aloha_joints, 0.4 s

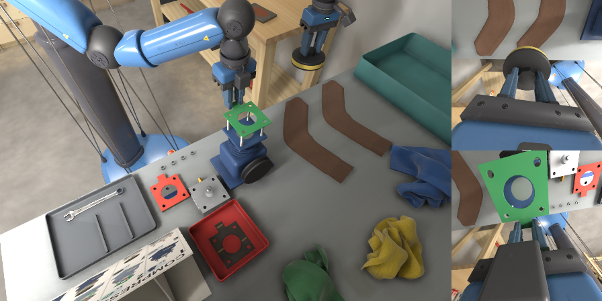R joints -22 36 78 0 -114 50, 588 -8 1092, 0 0 -100, -46 -89 0, 23. L joints 8 49 56 0 -105 135, 688 298 1107, 0 0 -100, -60 -80 0, 36. Torso joints 829. Base. Camera 830 -452 1589, -29 49 -82, 86 51 0
[0.136, 0.854, 0.985, 0.003, -1.838, 2.357, 0.38, -0.389, 0.630, 1.356, 0.000, -1.988, 0.867, 0.24, 0.829, 0.000, 0.000, 0.000]

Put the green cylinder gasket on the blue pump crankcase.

[0.136, 0.855, 0.983, 0.003, -1.838, 2.357, 0.00, -0.390, 0.613, 1.357, -0.004, -1.964, 0.866, 0.00, 0.829, 0.000, 0.000, 0.000]
